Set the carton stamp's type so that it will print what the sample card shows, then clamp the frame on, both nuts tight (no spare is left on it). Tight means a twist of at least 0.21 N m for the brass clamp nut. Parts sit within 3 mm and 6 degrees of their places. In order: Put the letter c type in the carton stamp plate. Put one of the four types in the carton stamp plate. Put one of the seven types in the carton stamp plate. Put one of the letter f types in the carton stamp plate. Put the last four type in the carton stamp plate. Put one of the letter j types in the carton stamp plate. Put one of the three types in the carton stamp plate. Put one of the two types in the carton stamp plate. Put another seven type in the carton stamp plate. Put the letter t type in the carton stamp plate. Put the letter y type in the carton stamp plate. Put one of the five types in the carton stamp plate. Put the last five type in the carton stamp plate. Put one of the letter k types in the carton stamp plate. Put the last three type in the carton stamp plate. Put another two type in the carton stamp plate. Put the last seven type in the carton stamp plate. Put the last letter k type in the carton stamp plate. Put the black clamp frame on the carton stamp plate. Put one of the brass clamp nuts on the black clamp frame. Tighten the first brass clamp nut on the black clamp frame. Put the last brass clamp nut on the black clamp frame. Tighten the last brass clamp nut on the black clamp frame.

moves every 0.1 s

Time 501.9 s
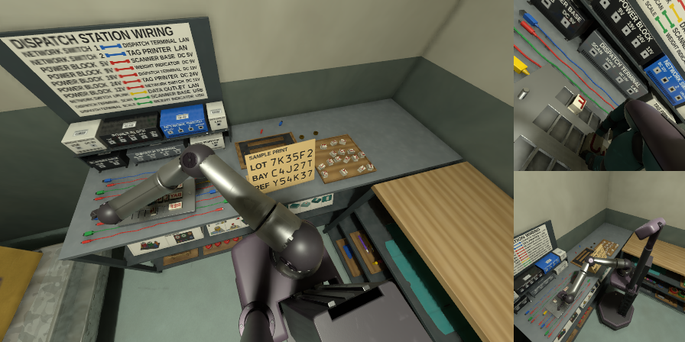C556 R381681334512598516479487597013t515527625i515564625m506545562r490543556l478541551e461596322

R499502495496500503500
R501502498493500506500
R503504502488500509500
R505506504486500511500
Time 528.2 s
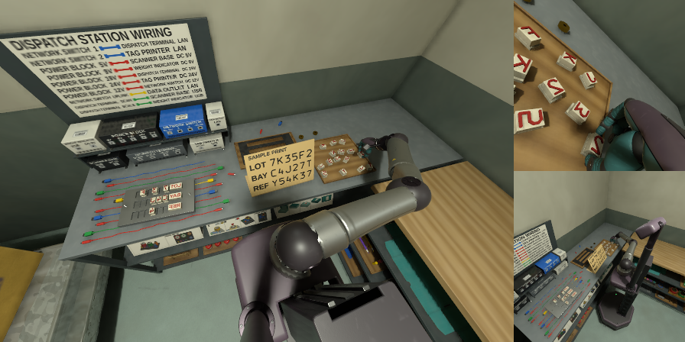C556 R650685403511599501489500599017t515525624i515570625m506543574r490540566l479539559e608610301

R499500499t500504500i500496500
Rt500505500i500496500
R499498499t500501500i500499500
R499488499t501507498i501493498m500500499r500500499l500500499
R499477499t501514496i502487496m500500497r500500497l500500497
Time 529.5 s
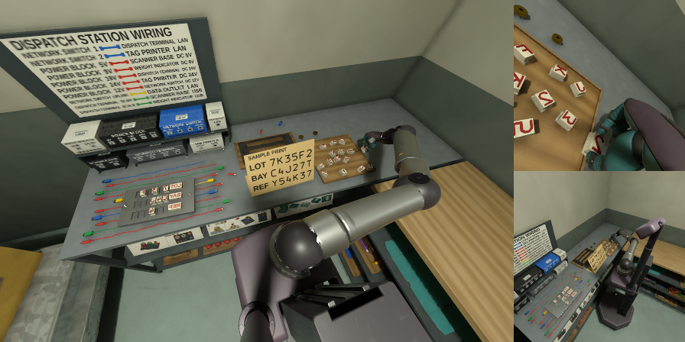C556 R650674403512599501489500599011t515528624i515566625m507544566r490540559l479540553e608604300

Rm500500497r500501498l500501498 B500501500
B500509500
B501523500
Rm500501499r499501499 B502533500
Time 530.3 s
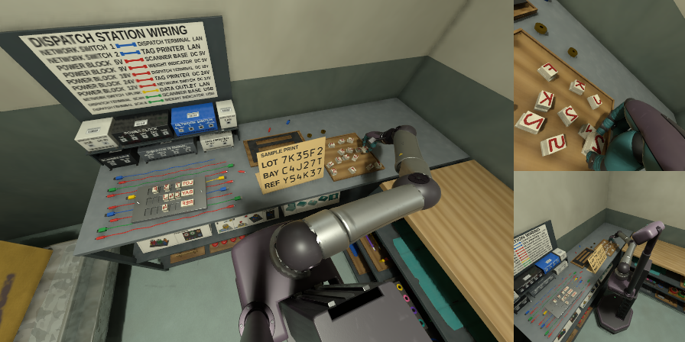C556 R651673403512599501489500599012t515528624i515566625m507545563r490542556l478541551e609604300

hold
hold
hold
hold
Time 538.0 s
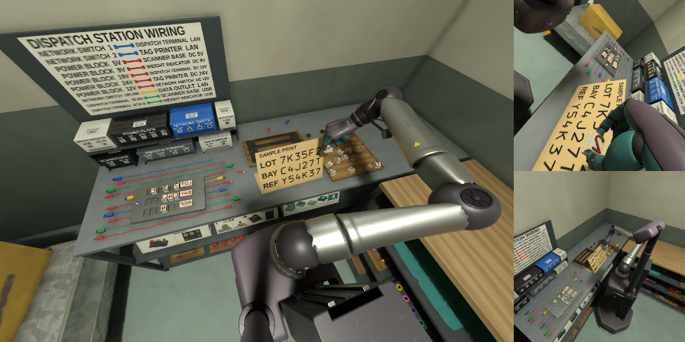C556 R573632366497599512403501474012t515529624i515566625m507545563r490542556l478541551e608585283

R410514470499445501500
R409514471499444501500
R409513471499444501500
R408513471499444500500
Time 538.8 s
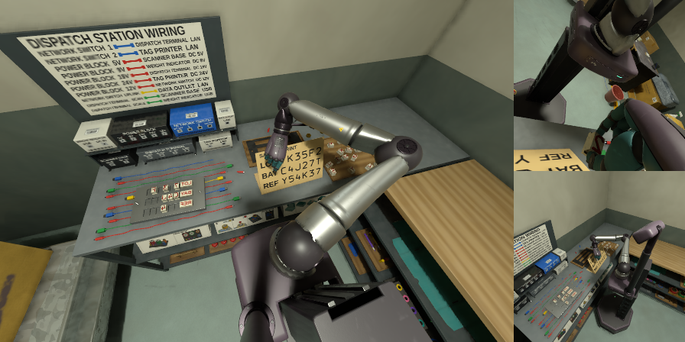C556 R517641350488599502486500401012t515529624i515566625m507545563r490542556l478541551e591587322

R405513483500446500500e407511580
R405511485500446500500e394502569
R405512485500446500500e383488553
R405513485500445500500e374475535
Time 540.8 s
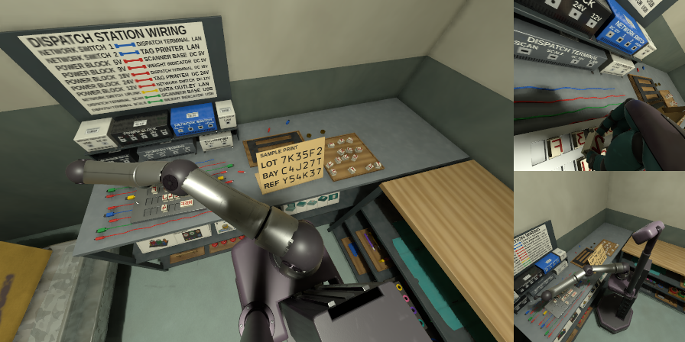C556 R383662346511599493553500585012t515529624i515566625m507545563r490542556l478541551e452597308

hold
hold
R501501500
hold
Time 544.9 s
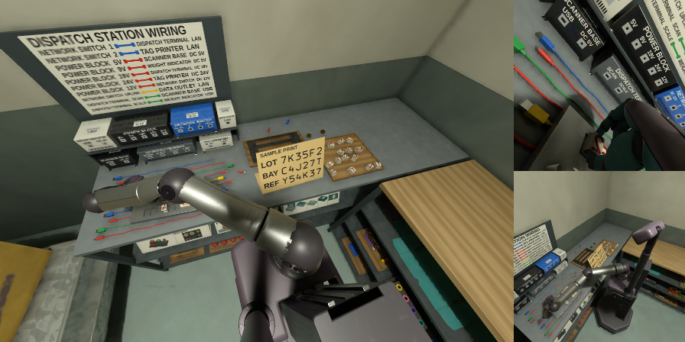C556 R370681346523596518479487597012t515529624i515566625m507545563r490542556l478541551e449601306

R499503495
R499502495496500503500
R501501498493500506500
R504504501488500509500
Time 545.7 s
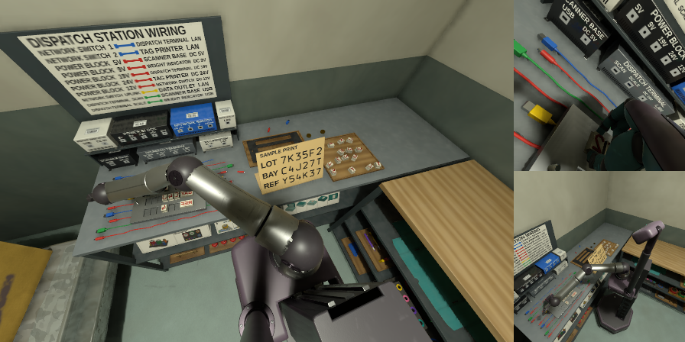C556 R370683346512599504480499598011t514530624i515567625m507545563r490543556l478541551e454598313

hold
hold
hold
hold
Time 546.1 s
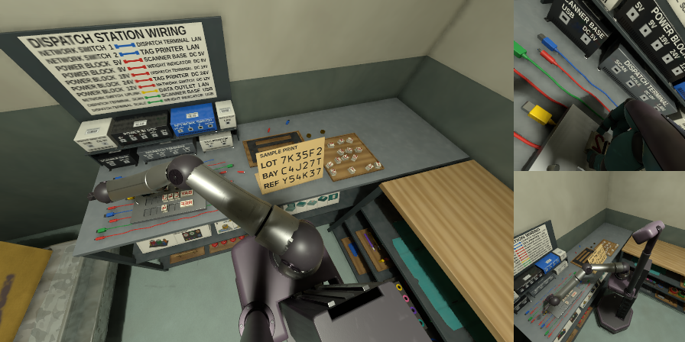C556 R370683346511599503480500598012t515529624i515567625m507545563r490543556l478541551e454597313

Rt502511497i502487497
R501500499t501504499i501496499
Rt500499500i500501500
R501498499t500497500i500503500
R502487499t500496500i500503500
R502473499t500497500
R503453499
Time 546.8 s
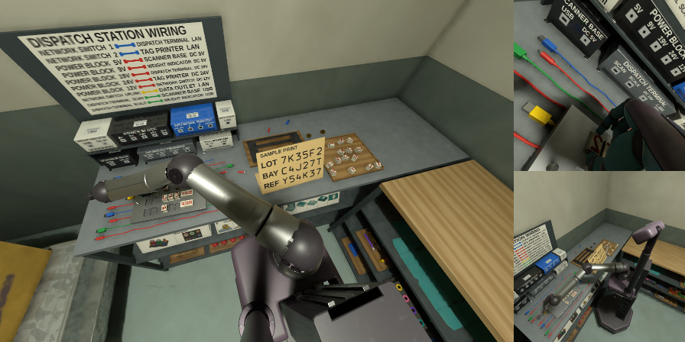C556 R370681346512599502480500598017t514525624i515571625m507545563r490543556l478541551e455595313

R507438498500502500500t500498500m500499504r500499502l500499502
R521429498500507500500t500497500m500499506r500498506l500498505
R538425498500513500500t501498500m500500506r500499504l500499504
R561424498500520499500m499500506r500498504
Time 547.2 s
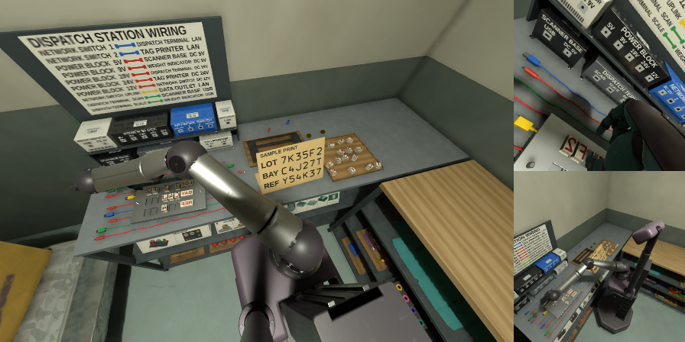C556 R374662345511599502485500599019t514523624i515571625m507544568r490541560l478540555e460582315

R581423499500526499500m499500505r500499505l501500502
R593427499500530498500m500500502
R599434498500533498500m500500502l500500502e559435497
R601453498500534497500m500500502l500500502
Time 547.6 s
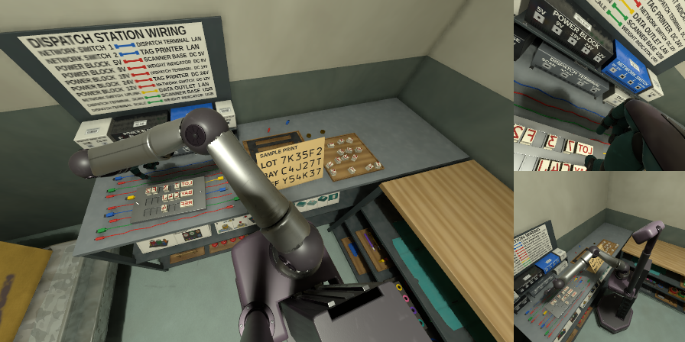C556 R399640345511599499513500599019t515523624i515572625m506543572r490540565l478540557e477561316

R601473499499534497500r500500501
R601488501499534497500
R600496503498534497500l501500501
R600500505498535498500
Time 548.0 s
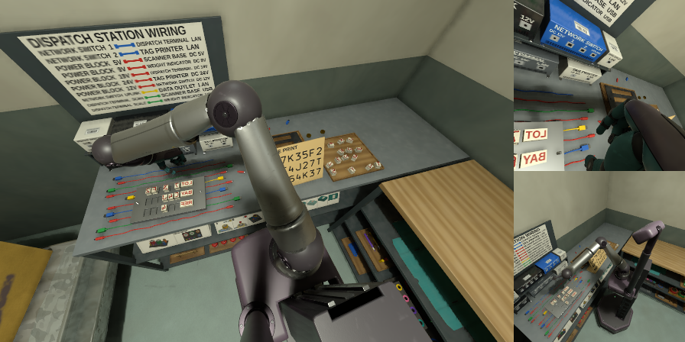C556 R429633344512599494547500588019t515523624i515572625m506543574r490540566l479540559e494547314

R601503508498535498500l500499501
R601503510499535498500
R601502512499534498500
R601501513498534498500
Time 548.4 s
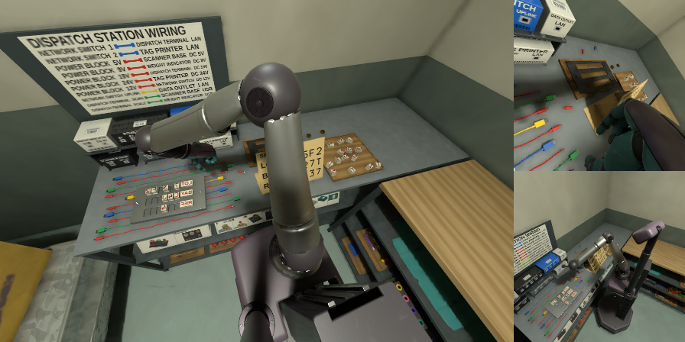C556 R458634347510599489575500566019t515523624i515572625m506543574r490540566l478539560e509539311

R601501515498534499500
R600501516498534499500
R599501516498534499500
R597500518498534499500
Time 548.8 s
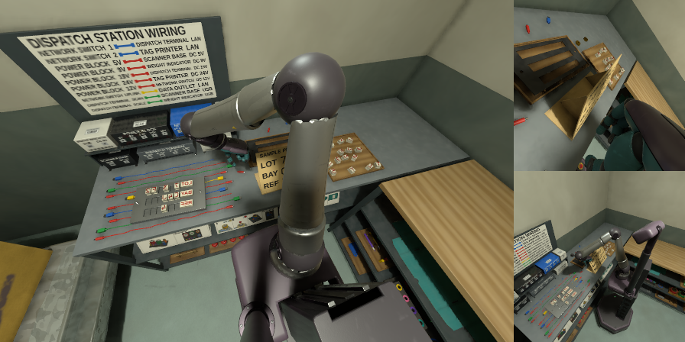C556 R488634351506599484593501536019t515523624i515572625m506543574r490540566l478539560e521534305

R596499520498534499500
R597499522499534499500
R598499522499534499500
R598500522499533500500
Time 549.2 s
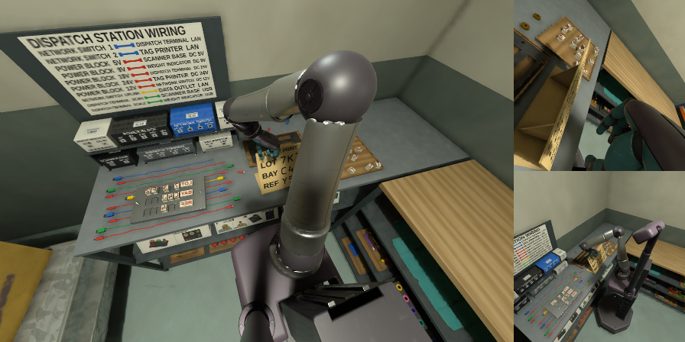C556 R517634358500598481600500501019t515523624i515572625m506543574r490540566l478539560e529533303

R597500523498533500500
R596499525498533500500
R596498528498533500500
R596497530499533500500
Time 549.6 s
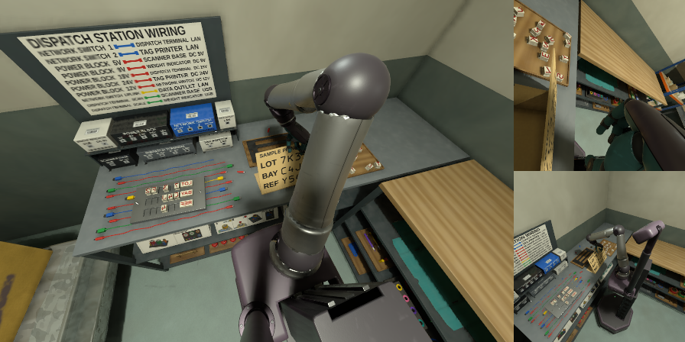C556 R545634365492598480594501466019t515523624i515572625m506543574r490540566l478539560e537536308

R596497531499533500500
R596499531499533500500
R596503531499533500500
R593515531499532500500
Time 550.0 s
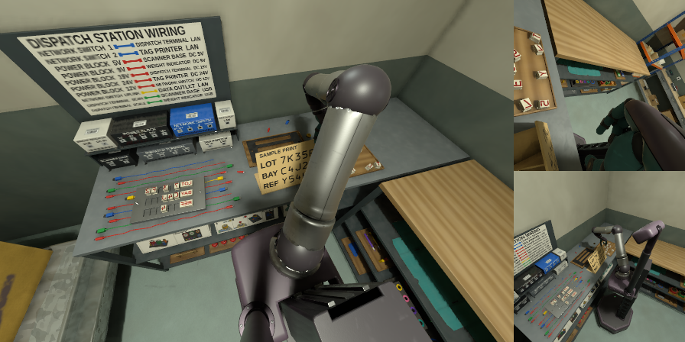C556 R574633375485597482577500436019t515523624i515572625m506543574r490540566l478539560e548546320

R587528530500531500500
R571546525500526500500e539570545
R553559520500520500500
R532566512500512500500
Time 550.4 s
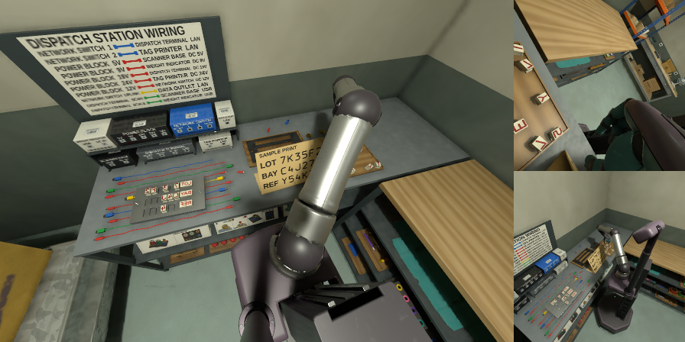C556 R596642383480597486556500417019t515523624i515572625m506543574r490540566l478539560e561566334

R515569507e521548518
R505570502e517540513
R499568500
R498559499
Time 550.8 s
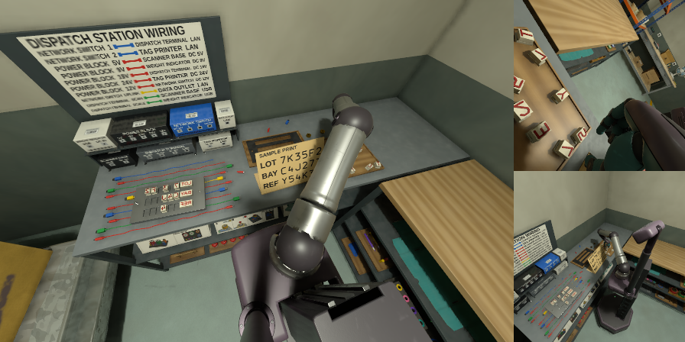C556 R602663385479597487550500413019t515523624i515572625m506543574r490540566l478539560e567580339

R498545499
R499528499
R499514499
hold
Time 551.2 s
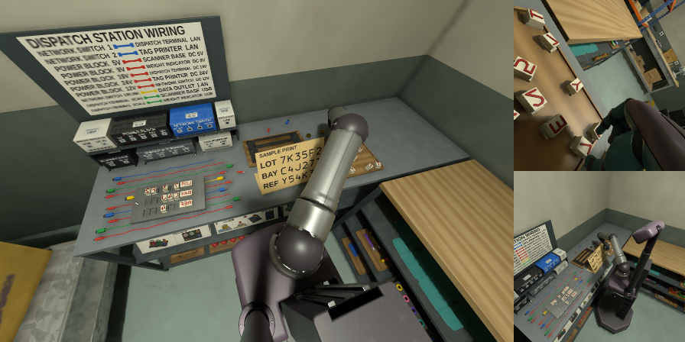C556 R601677385479597488550500413019t515523624i515572625m506543574r490540566l478539560e568586341

hold
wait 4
R498499498
R497498498
hold
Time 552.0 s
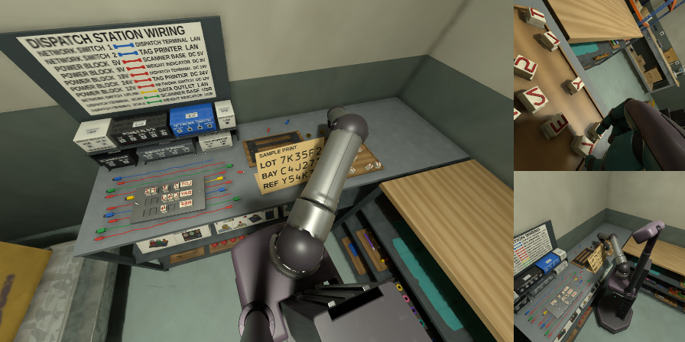C556 R601678385479597488550500413019t515523624i515572625m506543574r490540566l478539560e568586341

hold
hold
hold
R500508498
R501516498e508512499
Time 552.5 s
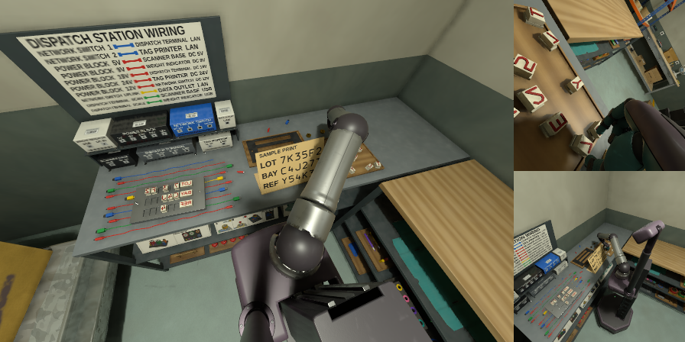C556 R601678385479597488550500413019t515523624i515572625m506543574r490540566l478539560e568586341

R501521498e509515499
R501519499
R500513499501500500500
hold
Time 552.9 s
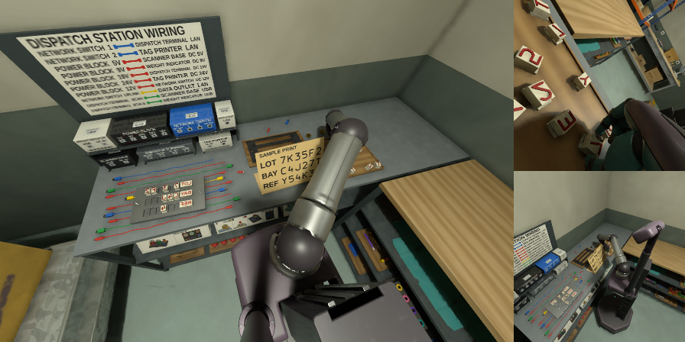C556 R601684385479597488550500413019t515523624i515572625m506543574r490540566l478539560e570591341

hold
hold
hold
R500500499t500504500i500496500
R500501499
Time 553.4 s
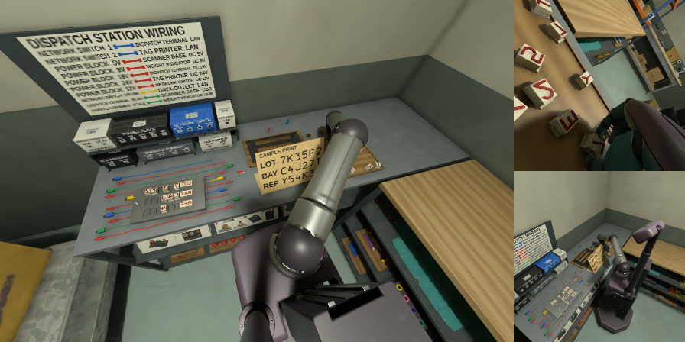C556 R601685385479597488550500413019t515523624i515571625m506543574r490540566l478539560e570591341

Ri500496500
R500501499t500503500i500496500
Ri500496500
R500500499t500503500i500496500
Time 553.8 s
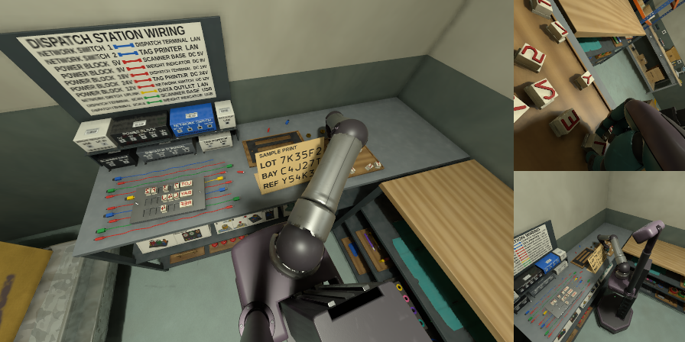C556 R601685385479597488550501413012t515528624i515566625m506543574r490540566l478539560e571591341

Rt500503500i500496500
Rt500503500i500496500
Rt500501500i500498500
Rt500507498i501492497m500500498r500501498l501501498
Rt501514496i502486495m500500497r500500497
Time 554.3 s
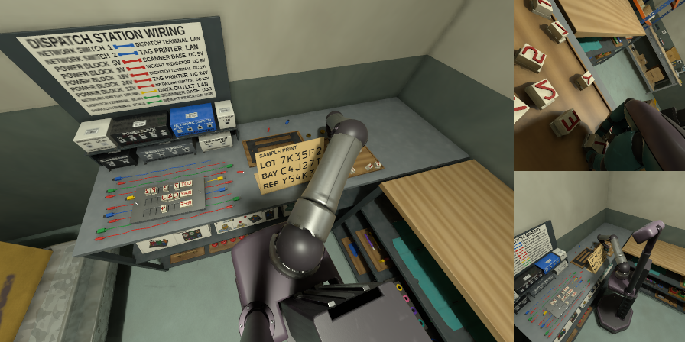C556 R602686385479597488550500413009t515529624i515564626m506543574r490540566l478539560e571591341

Rt502516495i503485495m500500497r500500497l501501497
R499497499t502517495i503485495m500500497r500500497
R499486499m500500497r500500497l500500498
R499472498m500500497r500500497l500500498
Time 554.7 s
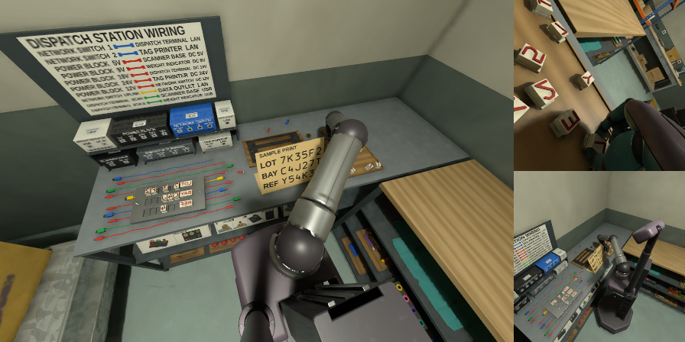C556 R602685385479597488550500413007t515531624i516562625m506543570r490540562l479540556e571591341

R500453498m500500497r500500497l500500498
R500439498
R499430498m500500497r500501497l500501498
R498426498
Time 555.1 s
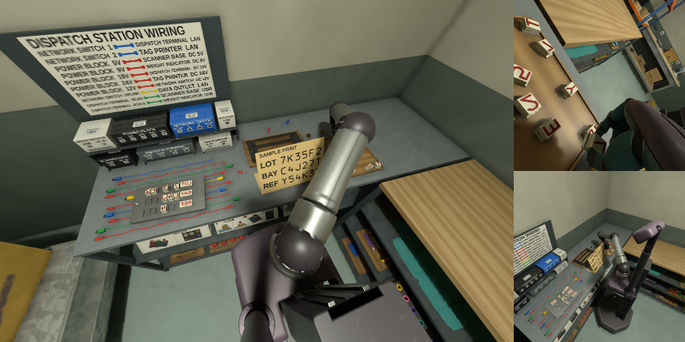C556 R602669385479597489550501413007t515531624i517562625m506544566r490540559l479540554e570581338

R497425498m500500497l500501498
R494425498500498500500e486466488
R483427495499491500500m500501498r500501499l500501498e480459484
R468432492499483500500
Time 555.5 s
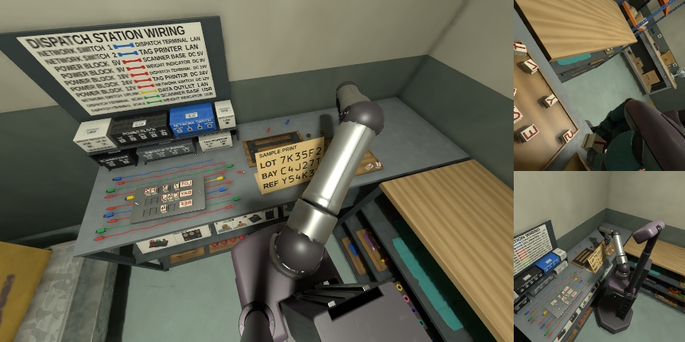C556 R600647385479597488552501415007t515531624i517562625m506544563r490541557l478541551e566570333

R448450487498471500500
R430470483498461499500i501485495m500501500r499502499
R416486480498454499500
R408494479498450499500
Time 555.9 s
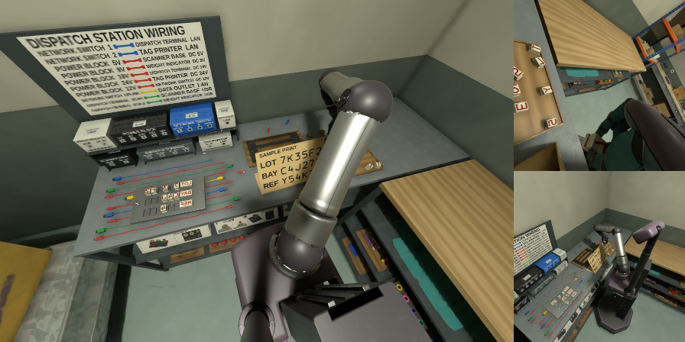C556 R582634381485597480578499437008t515531624i515562625m506545563r490543556l478542550e556553324

R404496477498449499500
R403497476498448498500
R403498476498448498500
R404499475498448498500
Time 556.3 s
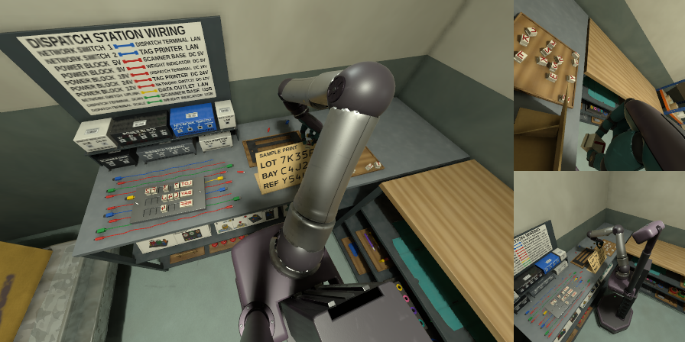C556 R557634376498597475598497480008t515531624i515562625m506545563r490543556l478542550e543541314

R406500475498448498500
R408500473499448498500
R409501473499448498500
R409502472500448498500
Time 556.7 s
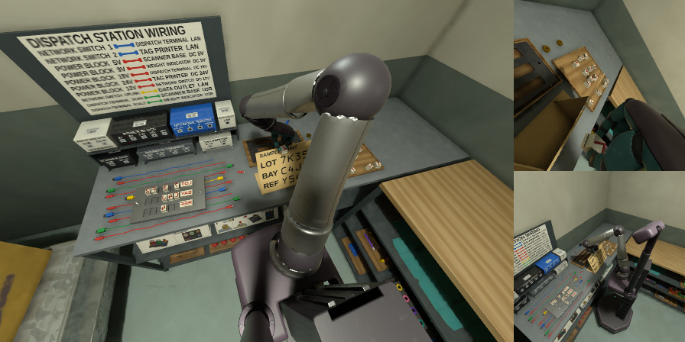C556 R526634368516596477591494541008t515531624i515562625m506545563r490543556l478542550e534535306

R409501473500448498500
R409500473500448498500
R409499474500448498500
R408500474501448498500
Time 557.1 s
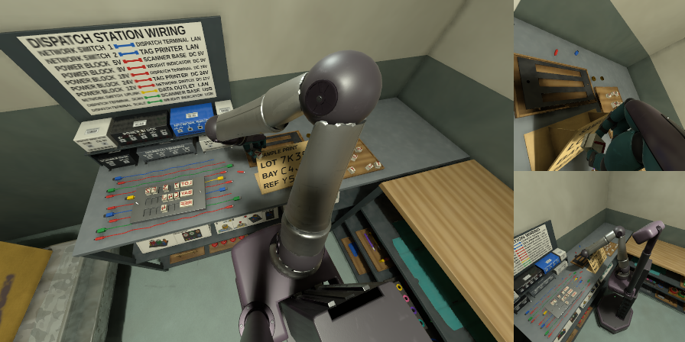C556 R498634362529595489556492583008t515531624i515562625m506545563r490543556l478542550e528533302

R408500474501448498500
R408500473501448499500
R410500472501447499500
R411499472502447500500
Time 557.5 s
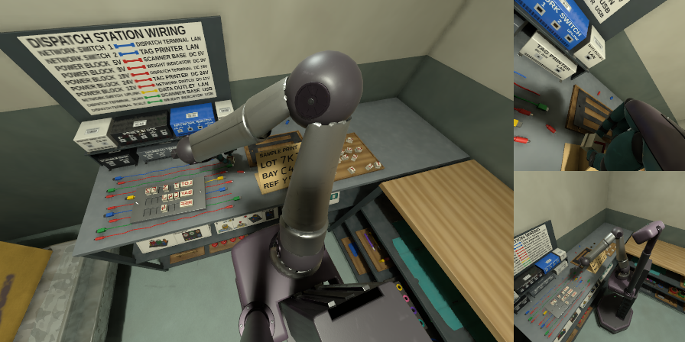C556 R470634355532594507504491600008t515531624i515562625m506545563r490543556l478542550e523533303

R412500472502447500500
R412500474502448500500
R413501475502448500500e484513525
R413501475502448501500e484517529
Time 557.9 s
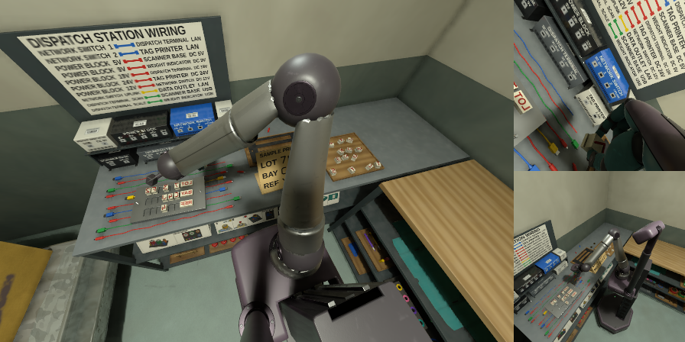C556 R442634348524594525451490586008t515531624i515562625m506545563r490543556l478542550e518536307

R413500475502448502500
R412499475502448502500
R412498476502448502500
R412499477502448502500
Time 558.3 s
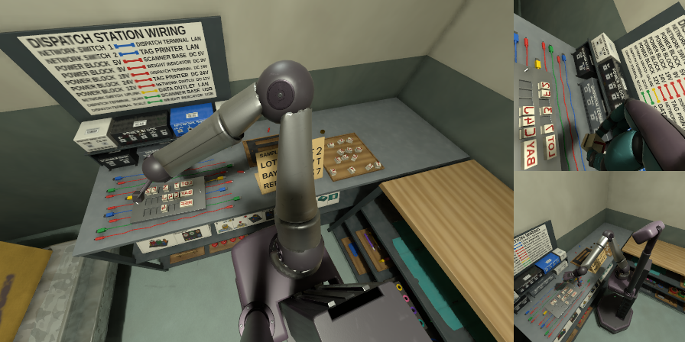C556 R414635341507593535413488548008t515531624i515562625m506545563r490543556l478542550e512542317

R415507478502448503500
R421519480502451504500
R434536484501458504500
R449551489501468503500e464560538
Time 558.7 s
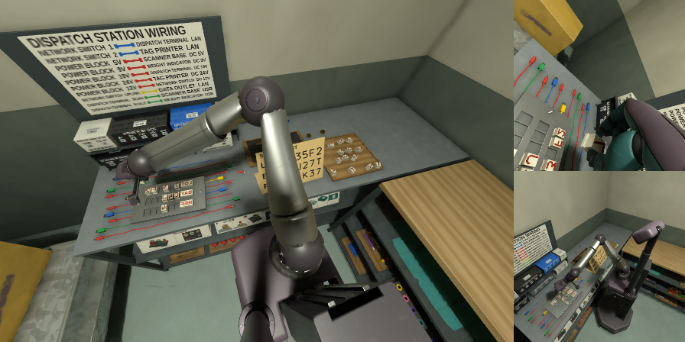C556 R388639334487593535401487497008t515531624i515562625m506545563r490543556l478542550e502555329

R469563495501479502500e469556531
R485569498e476554527
R496572501e482555526
R501571502e488559527
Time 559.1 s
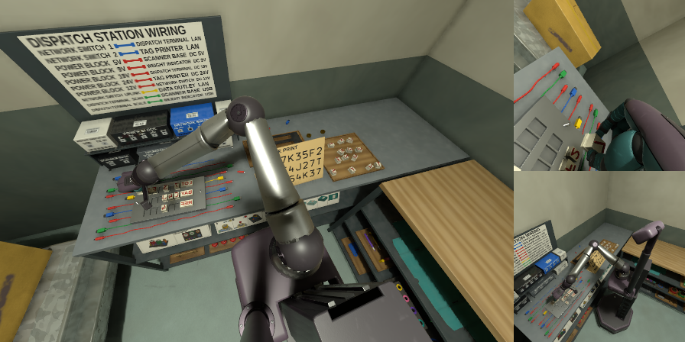C556 R380659332479592533403486479008t515531624i515562625m506545563r490543556l478542550e494572338

R501560502
R501547502500500501500
R500528501
R501515500
